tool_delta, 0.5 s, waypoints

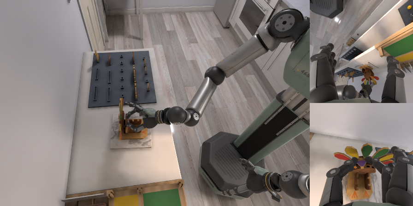R -91 762 443, -89 43 13, -5 -37 93, 16, tips 0 -18 145, 23 78 145, 0 16 146, -23 78 145. L 358 770 192, -31 90 30, -69 0 -72, 126, tips 0 76 145, 23 -74 147, 0 -74 147, -23 -74 147. Base. Camera 954, 3 81 58, 100 -4 0

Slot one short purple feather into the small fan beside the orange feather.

R503498507499501501485t500505498i500501500m500491497r500501500 L500500500 B500500500
